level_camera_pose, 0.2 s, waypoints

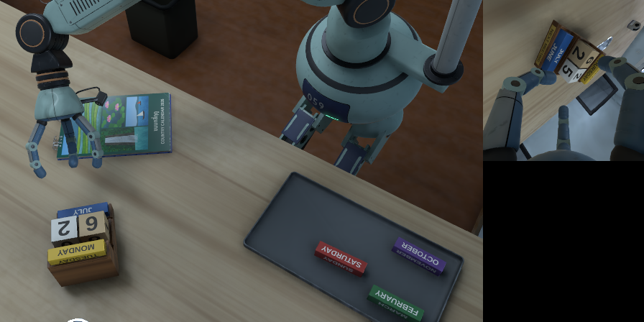R -336 844 591, 16 70 -70, 15 -72 -68, 76, tips 0 -20 143, 51 29 147, -51 30 147. Base. Camera 967, 0 82 58, 100 0 0
R416711398516570430515428432076t500500500i500500500m500500500 B500500500

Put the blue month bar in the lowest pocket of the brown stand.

R415707400515570430514429431142t500442504i520512499m480512499 B499500500
